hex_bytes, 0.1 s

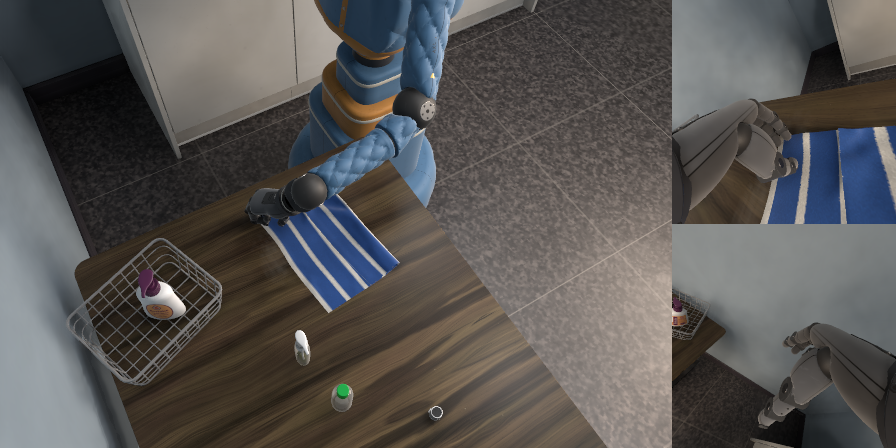R -351 578 952, 0 100 0, -87 0 -50, 96, tips 17 -13 122, 29 106 123, 6 107 125, -18 107 121. L -126 1139 671, 0 100 0, 94 0 -34, 29, tips 17 -24 123, 25 -69 124, 6 -69 124, -13 -40 66. Camera 1905, 2 87 50, 100 -2 0

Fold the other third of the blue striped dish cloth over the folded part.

80080080080080080000080080080080080080080080080080080080080480B800800800800C308007E77F380081A7F380081A7F4800800800
